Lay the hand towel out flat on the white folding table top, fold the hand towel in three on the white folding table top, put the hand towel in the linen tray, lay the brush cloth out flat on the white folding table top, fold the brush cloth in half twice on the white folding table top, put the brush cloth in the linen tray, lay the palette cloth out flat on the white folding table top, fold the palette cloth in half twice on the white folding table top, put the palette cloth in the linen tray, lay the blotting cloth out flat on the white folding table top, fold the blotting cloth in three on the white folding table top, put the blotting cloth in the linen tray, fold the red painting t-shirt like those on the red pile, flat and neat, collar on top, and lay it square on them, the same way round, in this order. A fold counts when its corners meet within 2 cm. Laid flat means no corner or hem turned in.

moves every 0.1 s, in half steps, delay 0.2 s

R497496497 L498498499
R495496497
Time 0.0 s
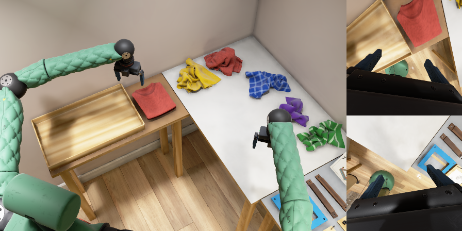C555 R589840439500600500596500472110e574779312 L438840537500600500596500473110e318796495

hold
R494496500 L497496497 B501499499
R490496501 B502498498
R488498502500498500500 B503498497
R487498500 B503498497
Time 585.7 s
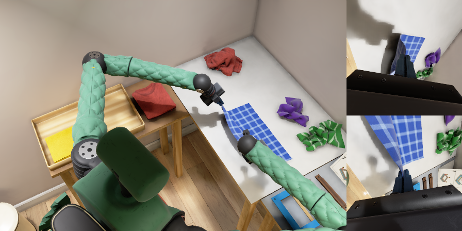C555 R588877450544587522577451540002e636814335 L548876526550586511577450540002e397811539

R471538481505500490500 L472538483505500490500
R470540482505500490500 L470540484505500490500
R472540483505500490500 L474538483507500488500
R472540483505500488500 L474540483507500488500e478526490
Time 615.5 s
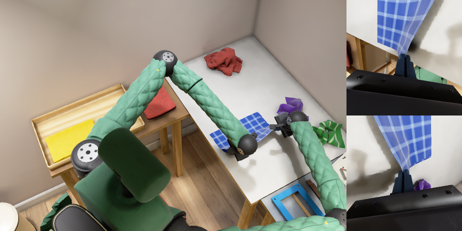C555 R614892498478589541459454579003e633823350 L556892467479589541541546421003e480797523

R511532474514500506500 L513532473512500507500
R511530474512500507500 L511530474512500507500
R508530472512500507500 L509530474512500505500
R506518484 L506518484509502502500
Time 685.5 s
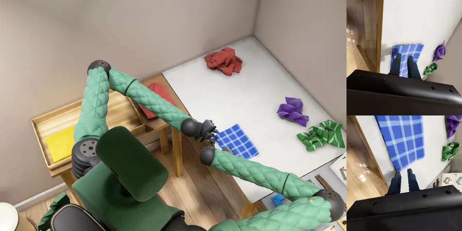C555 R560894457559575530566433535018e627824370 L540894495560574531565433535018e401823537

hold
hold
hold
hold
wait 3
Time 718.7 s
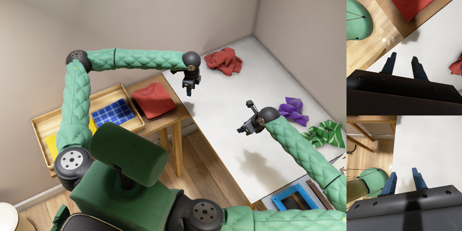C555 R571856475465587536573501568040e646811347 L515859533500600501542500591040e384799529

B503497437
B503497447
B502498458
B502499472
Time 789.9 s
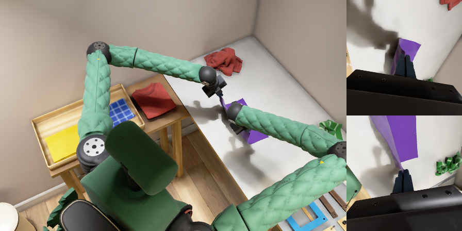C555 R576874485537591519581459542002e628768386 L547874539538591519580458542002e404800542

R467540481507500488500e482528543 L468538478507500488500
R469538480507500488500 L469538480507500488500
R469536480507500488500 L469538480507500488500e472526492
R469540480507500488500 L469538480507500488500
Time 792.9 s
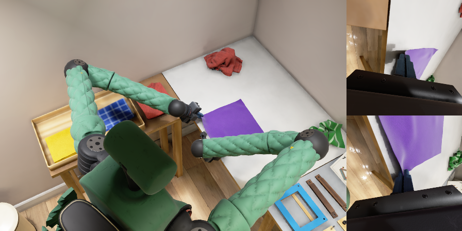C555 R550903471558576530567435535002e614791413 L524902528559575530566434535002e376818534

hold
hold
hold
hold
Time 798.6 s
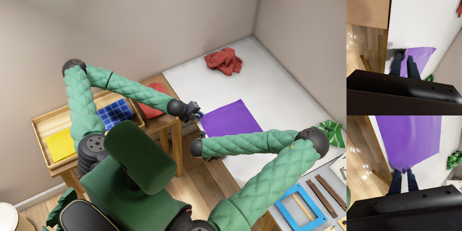C555 R549900470558576530567435535016e613789413 L522899527559575530566434535016e374816533

R486478489 L487476491
hold
hold
hold
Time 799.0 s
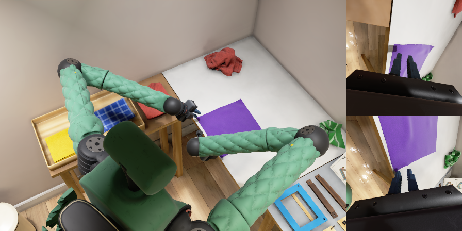C555 R545894468558576530567435535016e613786414 L519893524559575530566434535016e370814532

hold
R520488511491490505504 L503490491503510510504
R538480522483480507507e526456463 L504486484504520520507e530472516
R550474527480476510500 L507482481504526522500
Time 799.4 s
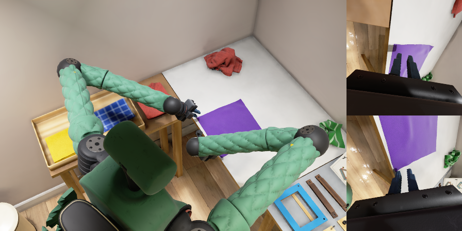C555 R545894468558576530567435535016e613786414 L519893525559575530566434535016e369814532

R548474527478474511503 L505484482505526524503
R546474528480474510500 L505484482505524524500
R546478528480474510503e517462466 L505484482503524524503
R546480528480474510500 L506484484503526524500
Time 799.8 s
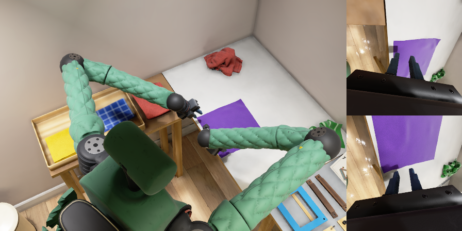C555 R554890474548583527564446554026e619776405 L520891522552582524580444520026e374808535

R547476530480476510504 L507484483505526524504
R546478528478476511500 L507486481505526524500
R546478528480474510503 L507484481503526524503
R542482527482474510500 L509486483503526522500
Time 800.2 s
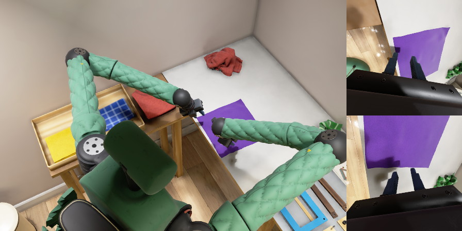C555 R564886481537590522555460573033e622768397 L521888519541590518591458503033e382802538

R536486529483474507500 L509492481504526520500
R531492533485472507500 L509498481503528516500e547482511
R525500534490470507503e497512509 L510502478502532512503
R524506537492470507500 L514502477501532510500
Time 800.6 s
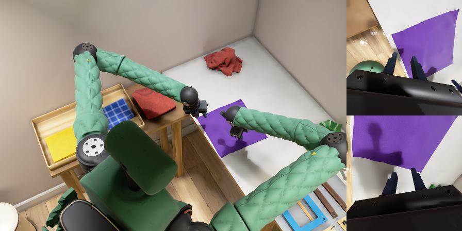C555 R573883487527595515542475587036e624764393 L523886515529595513595474484036e391798540

R520508540493470506500 L513502475501532510500
R518512538493472506500 L514502477499532511500
R518510540492472507504 L515502479499534511504
R518508540492472507500 L514504477501532510500
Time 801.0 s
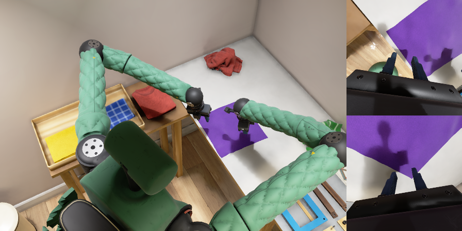C555 R578884496519597513523483596039e624766394 L526887511523597508590481462039e399795542

R518510538493470506500e490536528 L514506477501532510500
R518508538493470506500 L513504475502532512500
R518506540493470504504 L511504476502532512504
R518506540493472504500 L511504476499532511500
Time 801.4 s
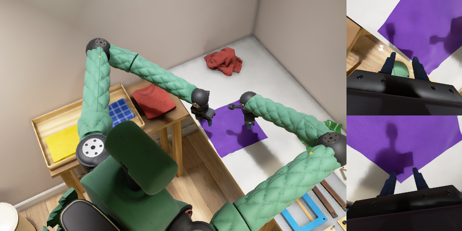C555 R582887505512599510503490599043e623772397 L529889507517598503580488441043e406794543

R518508538492472507500 L512504478499532511500
R518506540492470507500 L512502478501534510500
R520508540493470506503e478546538 L514502477501534510503e555494502
R520508538493470506500 L514504477501532510500
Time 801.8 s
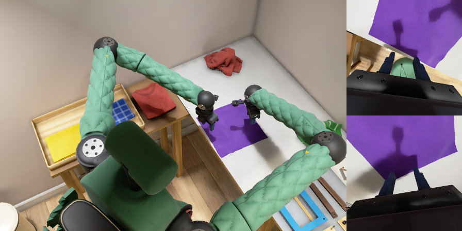C555 R586889514506600505482496598047e621778402 L531890502509600500564494424047e415793543

R517508535493472506500 L515504479501530510500
R510504520495484504500 L508502485500520508500
hold
R499496498
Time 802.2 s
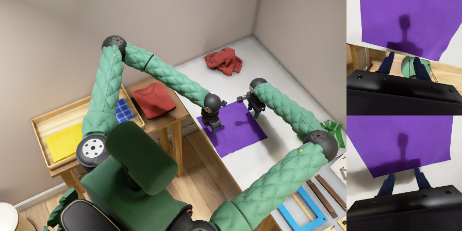C555 R590892522500600500461500592050e617785408 L534891498502600499544499410050e424791543

hold
hold
hold
R501498498
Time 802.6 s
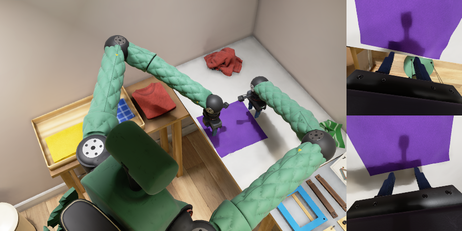C555 R590892523500600499459501591050e617786409 L535892497500600499541499409050e426791543

R501496498 L502498499
hold
hold
hold
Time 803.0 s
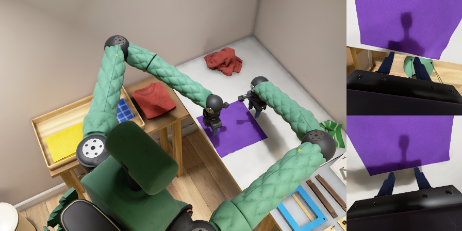C555 R590892523500600499459501591050e617786409 L535892498500600499541499409050e426791543

R499524498 L496526495
R499552498e484546524 L496552495
R499556498 L499554496
R500538500 L501538496
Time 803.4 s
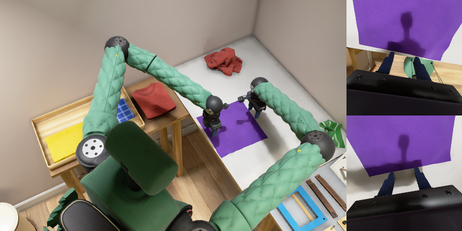C555 R590896523500600499459501591050e617788409 L534896497500600499541499409050e426792543

R499522498 L498522494
hold
R499494496
hold
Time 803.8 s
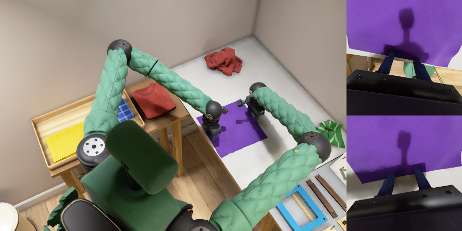C555 R590903524500600499459501591050e615793411 L535903497500600499541499409050e428797543

hold
hold
R499504498 L501502498
R499508498 L502508499
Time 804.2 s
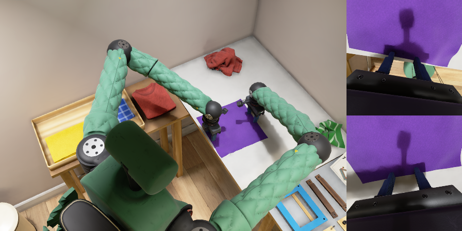C555 R590903524500600499459501591050e615793411 L534903497500600499541499409050e428797543

R499510496 L502510499
R501508496 L502508499
L501504498
hold
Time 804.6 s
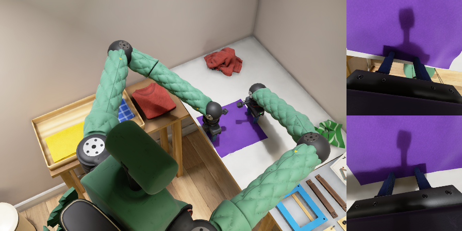C555 R590905524500600499459501591050e615794411 L535905498500600499541499409050e429798543

R499496498
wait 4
R499496496
hold
hold
hold
R499498498502500499495 L499498498500500500495
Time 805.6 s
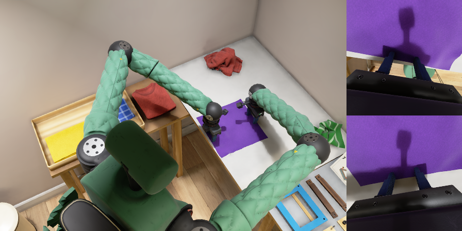C555 R590906524500600499459501591050e615795411 L535906498500600499541499409050e429799543

R499500498 L499502498
R499502498500500500500
R499502498 L501502498
R501504496500500500493 L501504498500500500493
R501504496
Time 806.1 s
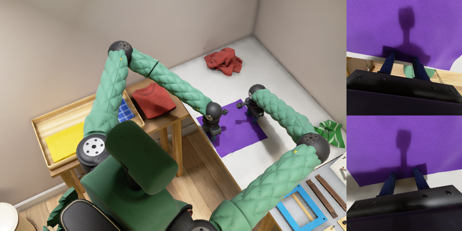C555 R590906524500600499459500591045e615795411 L535906498500600499541499409045e429799543

hold
hold
R501504498500500500495 L499502496500500500494
hold
hold
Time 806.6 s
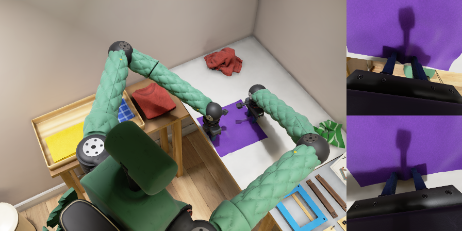C555 R590906524500600500459500591038e615796411 L535906498500600499541499409038e429799543

R501502496
R501502496500500500494 L499504498500500500495
hold
L499502496
